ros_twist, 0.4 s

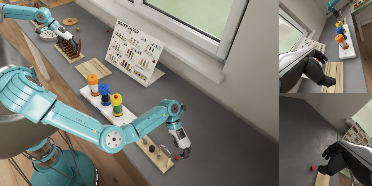R 448 -581 93, 0 0 -100, -29 -96 0, 31, tips 15 24 124, 24 70 126, 6 70 125. L 422 252 234, 0 0 -100, -58 82 0, 62, tips 15 -8 125, 24 -85 126, 6 -85 126. Base. Camera 2 -773 948, 48 49 -73, 71 -70 0

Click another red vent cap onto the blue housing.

right_twist: {linear: {x: -0.006, y: 0.002, z: -0.108}, angular: {x: 0.00, y: 0.00, z: 0.00}}
right_gripper: {position: 0.031}
right_thumb: {thumb_x: 0.000, thumb_y: 0.000, thumb_z: 0.000}
right_index: {index_x: 0.000, index_y: 0.000, index_z: 0.000}
right_middle: {middle_x: 0.000, middle_y: 0.000, middle_z: 0.000}
left_twist: {linear: {x: 0.000, y: 0.000, z: 0.000}, angular: {x: 0.00, y: 0.00, z: 0.00}}
left_gripper: {position: 0.062}
left_thumb: {thumb_x: 0.000, thumb_y: 0.000, thumb_z: 0.000}
left_index: {index_x: 0.000, index_y: 0.000, index_z: 0.000}
left_middle: {middle_x: 0.000, middle_y: 0.000, middle_z: 0.000}
cmd_vel: {linear: {x: 0.000, y: 0.000}, angular: {z: 0.000}}
